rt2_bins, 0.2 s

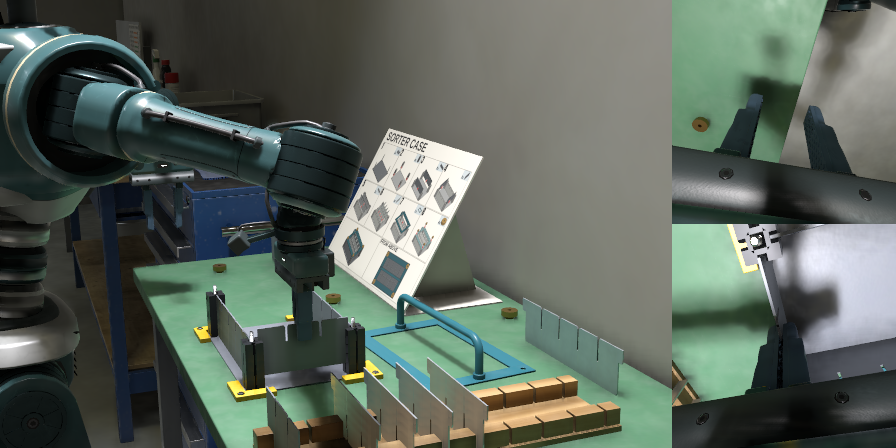R 329 -215 78, 0 0 -100, 17 99 0, 1. L 297 279 146, 0 0 -100, -99 17 0, 40. Base. Camera -230 -1357 529, 46 86 -23, 88 -48 -3

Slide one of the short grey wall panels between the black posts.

0 128 128 118 128 128 128 255 128 128 128 128 128 128 163 128 128 128
